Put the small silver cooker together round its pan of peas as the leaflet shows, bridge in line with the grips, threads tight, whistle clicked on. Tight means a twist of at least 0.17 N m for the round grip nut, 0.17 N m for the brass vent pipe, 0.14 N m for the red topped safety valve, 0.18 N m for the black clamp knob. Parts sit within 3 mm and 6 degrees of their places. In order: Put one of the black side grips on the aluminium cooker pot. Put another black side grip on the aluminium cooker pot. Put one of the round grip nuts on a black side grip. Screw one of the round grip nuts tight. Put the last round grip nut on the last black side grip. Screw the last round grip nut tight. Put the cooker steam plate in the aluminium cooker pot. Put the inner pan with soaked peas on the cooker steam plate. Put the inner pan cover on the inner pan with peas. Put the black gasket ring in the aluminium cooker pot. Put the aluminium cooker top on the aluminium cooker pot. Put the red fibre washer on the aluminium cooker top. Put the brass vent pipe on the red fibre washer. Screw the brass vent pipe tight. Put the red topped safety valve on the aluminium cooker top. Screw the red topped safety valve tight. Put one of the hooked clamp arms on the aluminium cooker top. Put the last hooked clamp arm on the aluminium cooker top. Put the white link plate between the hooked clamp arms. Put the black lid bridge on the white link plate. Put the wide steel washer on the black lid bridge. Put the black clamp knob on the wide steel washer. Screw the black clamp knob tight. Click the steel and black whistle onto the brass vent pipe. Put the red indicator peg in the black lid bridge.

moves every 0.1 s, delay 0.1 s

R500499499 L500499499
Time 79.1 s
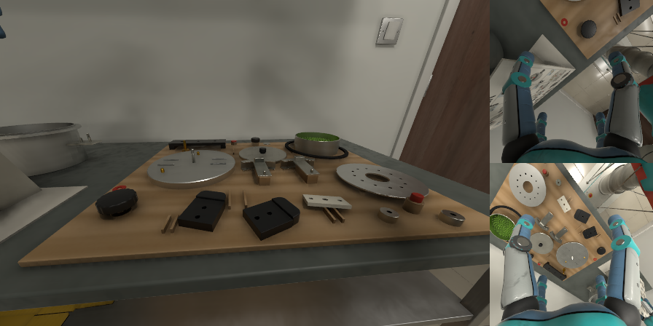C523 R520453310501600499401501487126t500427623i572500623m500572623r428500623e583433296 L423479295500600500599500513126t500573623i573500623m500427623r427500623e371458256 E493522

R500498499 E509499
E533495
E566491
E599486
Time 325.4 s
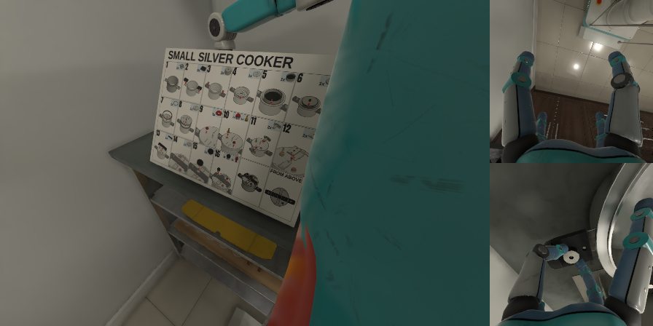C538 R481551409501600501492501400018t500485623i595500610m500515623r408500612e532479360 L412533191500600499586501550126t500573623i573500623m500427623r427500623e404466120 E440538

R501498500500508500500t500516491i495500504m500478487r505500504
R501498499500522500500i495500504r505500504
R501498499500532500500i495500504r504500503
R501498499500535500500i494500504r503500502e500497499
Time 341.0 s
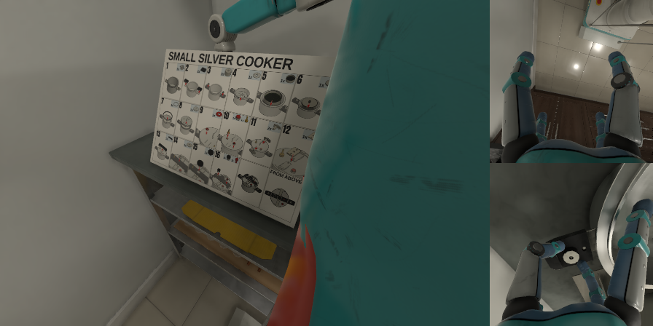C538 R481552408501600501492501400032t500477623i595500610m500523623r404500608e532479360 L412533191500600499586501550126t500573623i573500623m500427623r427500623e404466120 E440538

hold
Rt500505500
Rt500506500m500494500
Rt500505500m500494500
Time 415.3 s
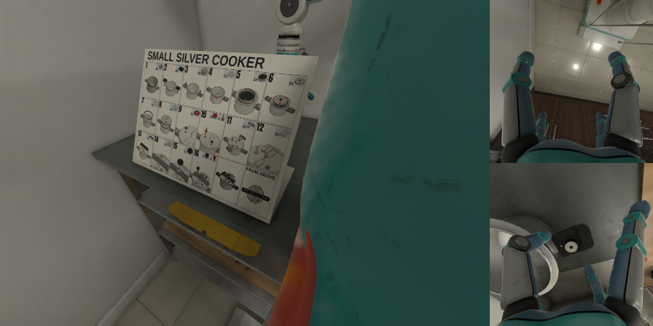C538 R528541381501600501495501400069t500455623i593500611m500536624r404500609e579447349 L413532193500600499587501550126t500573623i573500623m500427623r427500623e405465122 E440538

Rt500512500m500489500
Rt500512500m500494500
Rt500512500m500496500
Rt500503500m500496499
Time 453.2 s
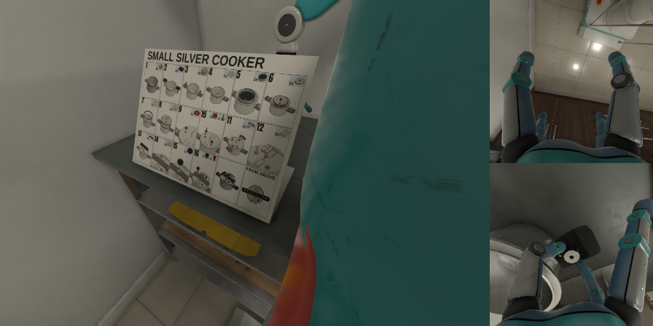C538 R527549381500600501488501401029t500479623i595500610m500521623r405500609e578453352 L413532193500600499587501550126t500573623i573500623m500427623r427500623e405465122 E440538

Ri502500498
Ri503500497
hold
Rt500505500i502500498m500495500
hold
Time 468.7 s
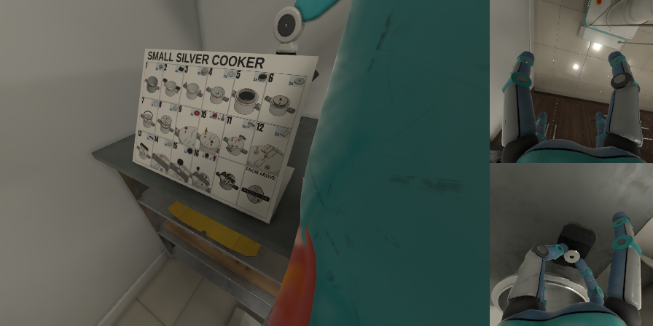C538 R526548382501600500425501434022t500483623i578500621m500518622r422500621e577452353 L414531192500600499586501550126t500573623i573500623m500427623r427500623e406464122 E440538

Rt500499499
hold
R501499500500496500500
R502499500500489500500
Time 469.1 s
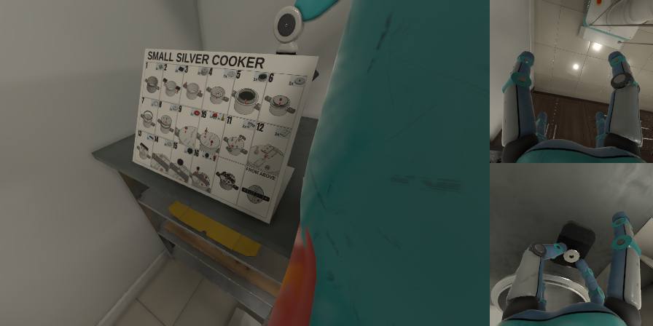C538 R527549381501600500425501433025t500481622i578500621m500519622r422500621e578453352 L413532193500600499587501550126t500573623i573500623m500427623r427500623e405465122 E440538

R502499500500478500500t500499500i508500495r492500495
R501499500500465500500t500498501i513500492m500501501r487500492
R501499500500456500500i514500491r486500491
R500499500500452500500i510500493r490500493
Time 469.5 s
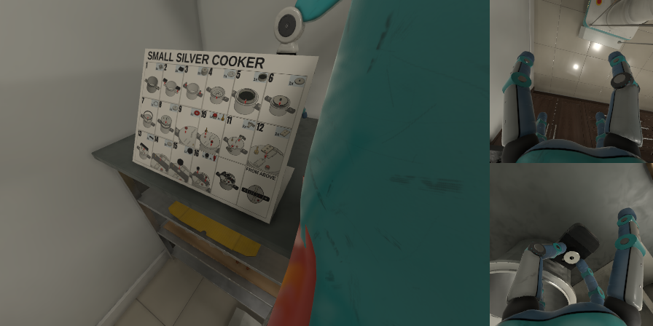C538 R527550381501600500458501409027t500480623i586500617m500520623r414500616e578453352 L413532193500600499587501550126t500573623i573500623m500427623r427500623e405465122 E440538

R500498500500460500500i507500495m500501500r494500495
R501498499500480500500i505500496r496500496
R501498500r497500497
Ri502500498
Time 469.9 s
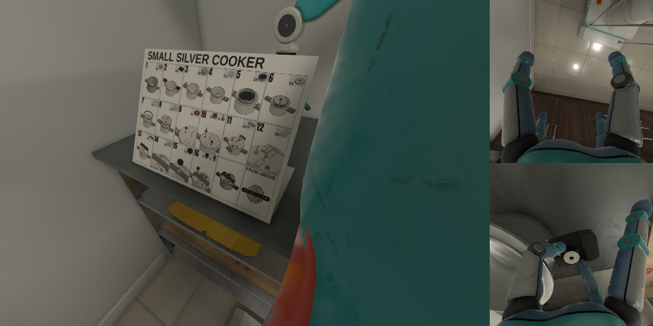C538 R528550381501600501502501400029t500479623i595500610m500521623r406500610e578453352 L413532193500600499587501550126t500573623i573500623m500427623r427500623e405465122 E440538

R500499500500500500500r498500499
Rt500505500m500495500
hold
Rt500505500
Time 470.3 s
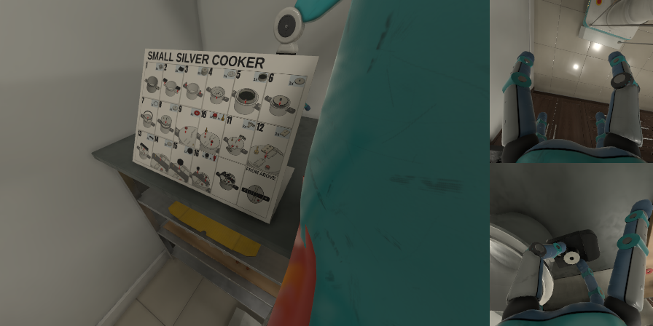C538 R527550381501600501502501400025t500481623i594500610m500519623r403500608e578453352 L413532193500600499587501550126t500573623i573500623m500427623r427500623e405465122 E440538

Rt500505500m500499500
Rt500501499m500497499
Rt500505497i501500499m500491496r501500501
Rt500509495i498500502m500484492r504500503
Rt500511494i495500504m500482491r505500505
Ri494500505r505500504
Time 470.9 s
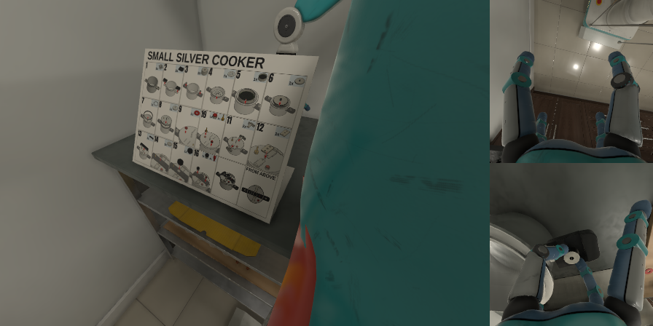C538 R527550381501600501501501400019t500485623i593500611m500517623r405500609e578454352 L413532193500600499587501550126t500573623i573500623m500427623r427500623e405465122 E440538

Ri494500504r505500504
Ri495500503r505500504
R500498499t500510495i496500503r505500504
R500498499500507500500i494500503r506500504
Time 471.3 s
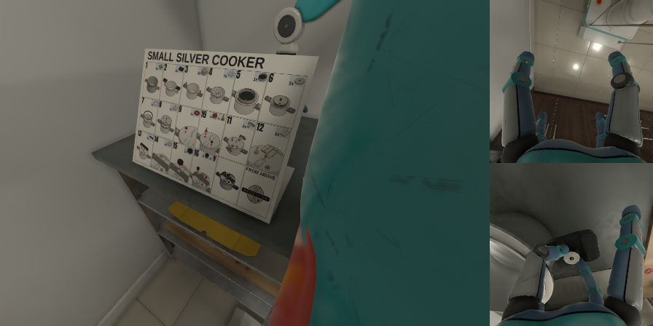C538 R528550381501600501501501400018t500485622i586500616m500516623r411500614e578454352 L413532193500600499587501550126t500573623i573500623m500427623r427500623e405465122 E440538

R500498500500522500500
R500498500500533500500i497500502r502500501
R500498500500537500500i496500502m500484492r503500502
R500497500500537500500
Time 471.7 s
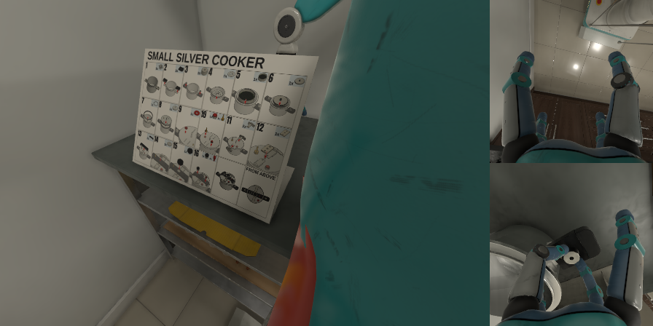C538 R527550381501600500473501404018t500485622i581500619m500516623r416500618e578454352 L413532192500600499587501550126t500573623i573500623m500427623r427500623e405465122 E440538

R500497499500537500500i498500501r503500502
R500497499501530500500i498500501r501500500
R500498499500516500500
hold
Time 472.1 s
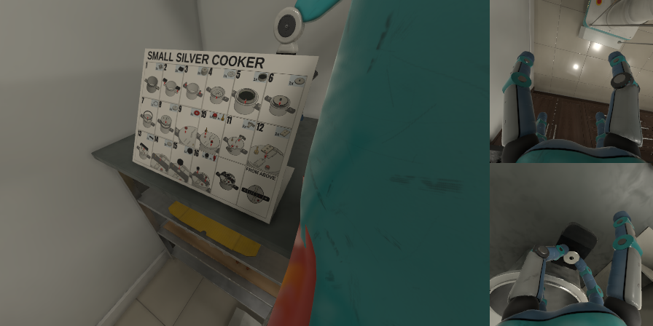C538 R527550381501600500429501430018t500485623i579500621m500516623r419500620e578453352 L413532193500600499587501550126t500573623i573500623m500427623r427500623e405465122 E440538

Rm500485492r503500501
R500497500
Rt500506497m500491496r502500501
Rt500501500m500499500r498500499
Rt500499500m500501500
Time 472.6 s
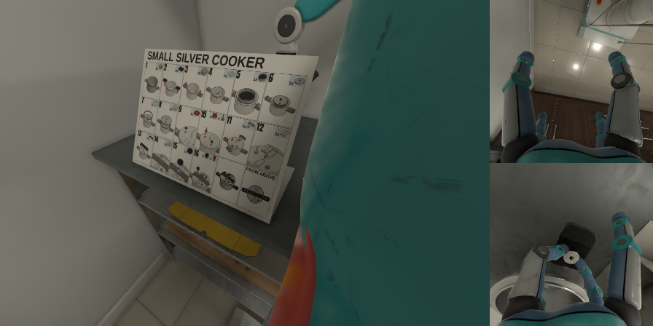C538 R527550381501600500426501432019t500484623i577500621m500516623r421500620e578454352 L413532193500600499587501550126t500573623i573500623m500427623r427500623e405465122 E440538

Rt500498500m500503500
Rt500497499m500503499
hold
Rt500498500i501500499m500502500r499500499
Rt500498500i510500494r492500495
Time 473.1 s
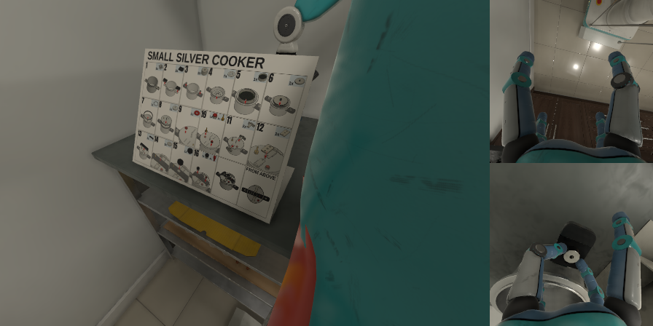C538 R527550381501600500426501432025t500481623i577500621m500519622r419500619e578453352 L413532193500600499587501550126t500573623i573500623m500427623r427500623e405465122 E440538

R501499499501496500500i514500492m500501501r490500494
R501499500501489500500i511500493r490500494
R501499500500478500500i510500492m500501500r491500494
R500498500499465500500i507500494
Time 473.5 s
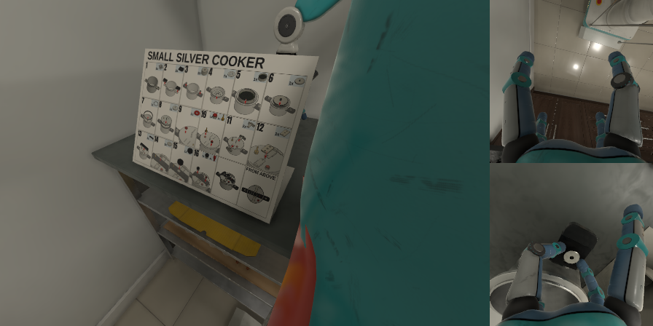C538 R527550381501600501435501424028t500479623i589500614m500521623r409500613e578453352 L413532193500600499587501550126t500573623i573500623m500427623r427500623e405465122 E440538

R500498500500456500500i506500495r496500497
R500498500500453500500r497500497
R501498499500461500500
R501498500500480501500i501500499
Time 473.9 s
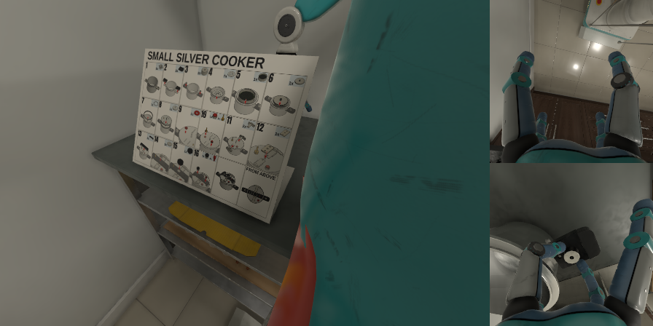C538 R527550381501600501493501400029t500479623i595500609m500521623r405500609e578453352 L413532193500600499587501550126t500573623i573500623m500427623r427500623e405465122 E440538

R500498500
hold
hold
Rt500504500m500496500
hold
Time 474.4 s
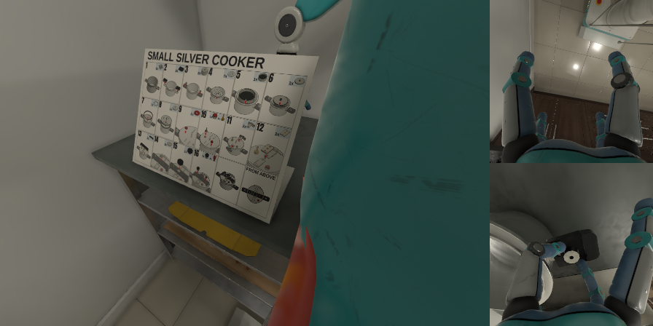C538 R527550381500600501503501400029t500479623i596500608m500521623r404500608e578453351 L413532193500600499587501550126t500573623i573500623m500427623r427500623e405465122 E440538

Rm500496500
Rt500504500m500495500
Rm500495500
Rt500501500m500497499
Rt500505497i499500502m500491495r503500503
Rt500509495i496500503m500485492r505500504
